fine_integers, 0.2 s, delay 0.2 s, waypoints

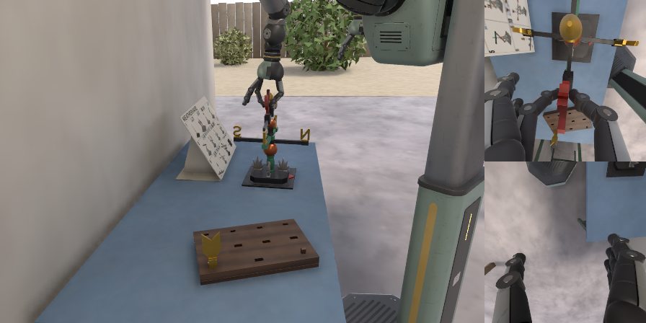R 459 -372 453, 0 0 -100, 76 65 0, 126, tips 0 -75 145, 23 74 147, 0 74 147, -23 74 147. L 478 145 330, 6 7 -100, -80 -60 -9, 7, tips 0 14 145, 23 -78 145, 0 -11 148, -23 -78 145. Base. Camera -438 1051 609, 71 -60 -36, -65 -76 -2
45920,-37250,45280,-13229,-28492,27,12610,0,-7532,14508,2303,7365,14673,0,7366,14673,-2303,7366,14673,47818,14522,33026,-27298,13646,-411,726,0,1361,14490,2303,-7777,14480,0,-1135,14760,-2303,-7811,14474,0,0,0

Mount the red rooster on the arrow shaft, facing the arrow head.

45958,-37169,45298,-13232,-28494,40,12610,0,-7528,14510,2303,7360,14675,0,7360,14675,-2303,7360,14675,47860,14541,32978,-27298,13638,-419,876,0,1556,14440,2303,-7815,14464,0,-1230,14660,-2303,-7816,14469,-1,-13,-3
